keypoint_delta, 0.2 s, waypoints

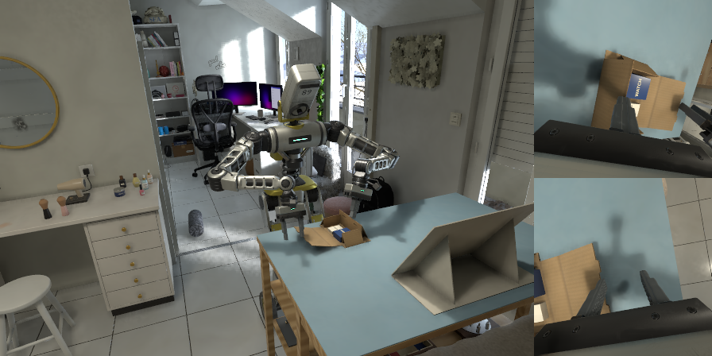R 67 672 1137, 8 94 -34, -94 -4 -34, 59. L 321 644 1228, -28 88 -38, -86 -41 -32, 0. Base. Camera 724, -2 35 94, 100 6 0

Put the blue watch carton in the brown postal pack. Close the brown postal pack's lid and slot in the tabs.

R539448514507499502499500498 L500509499499501502507504506 B500500500
